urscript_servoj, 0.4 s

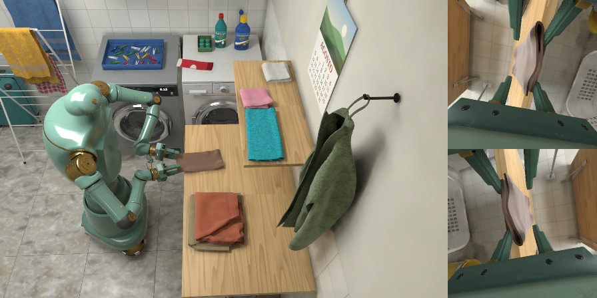R joints 48 35 -93 116 -24 -76 27, 472 -47 871, 92 35 -18, 16 6 98, 43. L joints 72 20 -124 115 12 -120 66, 463 46 872, 97 -16 -18, -17 2 -98, 44. Torso joints 308. Base. Camera 614 -1111 2450, 6 60 -80, 100 -6 3
servoj([0.8375, 0.6195, -1.6309, 2.0219, -0.4150, -1.3225, 0.4698]) # right
rq_move(156) # right
servoj([1.2634, 0.3496, -2.1572, 2.0012, 0.2032, -2.0939, 1.1584]) # left
rq_move(154) # left
set_torso([0.308])
set_base([0.000, 0.000, 0.0000])

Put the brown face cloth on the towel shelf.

servoj([0.8341, 0.6197, -1.6325, 2.0126, -0.4251, -1.3159, 0.4773]) # right
rq_move(186) # right
servoj([1.2634, 0.3425, -2.1636, 1.9872, 0.2026, -2.0897, 1.1666]) # left
rq_move(184) # left
set_base([0.000, 0.000, 0.0001])
